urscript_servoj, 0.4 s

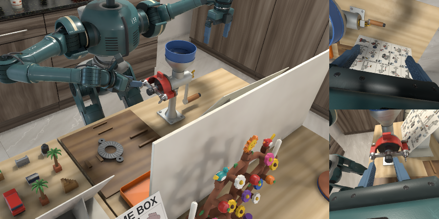R joints 95 67 -89 110 -31 60 -70, 404 -135 1049, -9 89 -45, 99 13 6, 43. L joints 128 47 -97 88 116 -111 44, 440 264 1150, 0 0 -100, 0 100 0, 110. Torso joints 330. Base. Camera 1192 -697 1682, -58 54 -62, 64 77 7
servoj([1.6605, 1.1716, -1.5526, 1.9129, -0.5424, 1.0486, -1.2303]) # right
rq_move(155) # right
servoj([2.2322, 0.8262, -1.6958, 1.5357, 2.0203, -1.9428, 0.7689]) # left
rq_move(0) # left
set_torso([0.330])
set_base([0.000, 0.000, 0.0000])

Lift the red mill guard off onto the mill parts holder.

servoj([1.6002, 1.2271, -1.5590, 1.9608, -0.4982, 0.9360, -1.2151]) # right
